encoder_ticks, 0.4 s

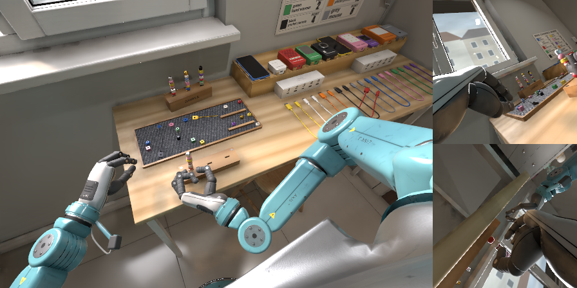R joints 58 38 -119 118 -67 -83 20, 438 -113 57, 96 -27 6, 27 96 -2, 10, tips 17 29 106, 17 65 108, 6 43 74. L joints 22 29 -43 102 -41 1 81, 519 22 55, 50 -64 -59, -54 30 -79, 2, tips 15 -38 124, 21 -55 125, 4 -56 125. Torso joints 229. Base. Camera 166 -36 524, 52 -29 -80, -49 -87 0
2708,2477,699,3390,1288,1099,2276,10,17,29,106,17,65,108,6,43,74,2302,2373,1561,3203,1581,2060,2966,2,15,-38,124,21,-55,125,4,-56,125,229,0,0,2048

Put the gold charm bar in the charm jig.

2681,2494,756,3503,1336,1014,2290,10,17,29,107,17,64,107,6,43,74,2303,2374,1560,3204,1581,2059,2967,2,15,-38,124,21,-56,125,4,-56,125,228,0,0,2048
